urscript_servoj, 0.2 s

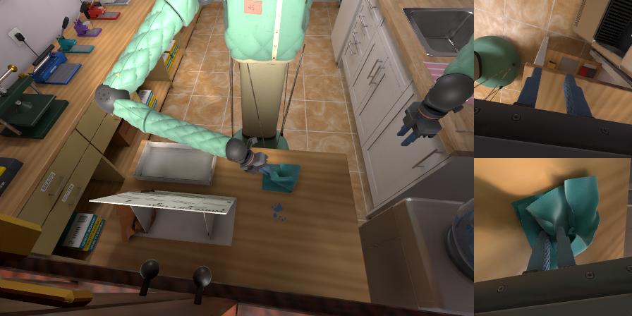R joints 58 39 -96 113 67 -36 76, 570 61 27, 0 67 -74, 4 74 67, 11. L joints 25 92 -40 129 82 -76 -50, 507 514 228, 0 0 -100, 100 3 0, 33. Torso joints 820. Base. Camera 1025 19 868, -52 -10 -85, -11 99 -5
servoj([1.0205, 0.6730, -1.6745, 1.9788, 1.1744, -0.6297, 1.3186]) # right
rq_move(229) # right
servoj([0.4336, 1.6143, -0.7007, 2.2482, 1.4287, -1.3349, -0.8651]) # left
rq_move(179) # left
set_torso([0.820])
set_base([0.000, 0.000, 0.0000])

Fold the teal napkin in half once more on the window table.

servoj([1.0226, 0.6752, -1.6740, 1.9830, 1.1724, -0.6345, 1.3215]) # right
rq_move(205) # right
set_base([0.000, 0.000, -0.0006])
